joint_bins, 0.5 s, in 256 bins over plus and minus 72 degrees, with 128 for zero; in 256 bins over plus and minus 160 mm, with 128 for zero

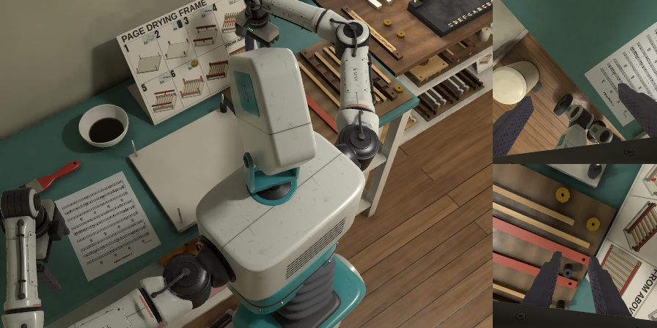R joints 99 48 -101 64 -83 88 -83, 564 -399 133, 0 0 -100, 99 14 0, 41. L joints 94 83 -74 115 99 -108 84, 353 405 214, 0 0 -100, 77 -64 0, 128. Torso joints 342. Base. Camera -356 416 1438, 42 -35 -84, -66 -75 -2

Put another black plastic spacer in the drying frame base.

117 129 128 110 128 120 109 75 128 128 128 128 128 128 128 255 128 128 128 128
